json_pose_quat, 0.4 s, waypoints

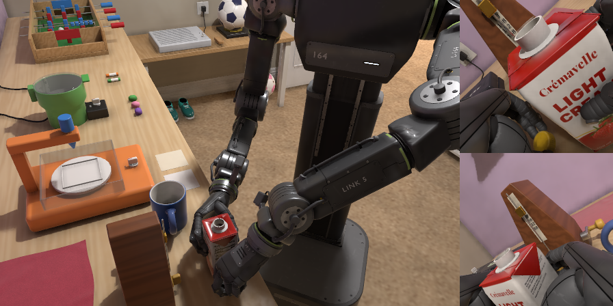R 549 -139 76, 69 69 -20, 71 -71 0, 49, tips 13 9 105, 17 71 105, 4 71 105, -11 71 102, -23 71 92. L 600 -92 33, -1 0 -100, -75 66 0, 21, tips 13 -21 105, 20 -54 105, 5 -55 105, -8 -34 53, -18 -33 48. Camera 971 45 644, -74 -29 -60, -38 93 1
{"right": {"position": [0.549, -0.139, 0.076], "rotation": [0.242, -0.717, -0.295, -0.584], "gripper": 0.049, "thumb": [0.013, 0.009, 0.105], "index": [0.017, 0.071, 0.105], "middle": [0.004, 0.071, 0.105], "ring": [-0.011, 0.071, 0.102], "little": [-0.023, 0.071, 0.092]}, "left": {"position": [0.600, -0.092, 0.033], "rotation": [0.003, 0.410, -0.912, -0.001], "gripper": 0.021, "thumb": [0.013, -0.021, 0.105], "index": [0.020, -0.054, 0.105], "middle": [0.005, -0.055, 0.105], "ring": [-0.008, -0.034, 0.053], "little": [-0.018, -0.033, 0.048]}}

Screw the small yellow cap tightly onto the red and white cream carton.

{"right": {"position": [0.549, -0.140, 0.077], "rotation": [0.243, -0.717, -0.294, -0.583], "gripper": 0.035, "thumb": [0.014, 0.043, 0.096], "index": [0.017, 0.050, 0.102], "middle": [0.004, 0.059, 0.103], "ring": [-0.010, 0.068, 0.102], "little": [-0.023, 0.070, 0.092]}, "left": {"position": [0.599, -0.093, 0.129], "rotation": [0.000, 0.553, -0.833, -0.001], "gripper": 0.006, "thumb": [0.014, -0.040, 0.099], "index": [0.019, -0.044, 0.103], "middle": [0.004, -0.045, 0.102], "ring": [-0.008, -0.034, 0.050], "little": [-0.018, -0.033, 0.046]}}
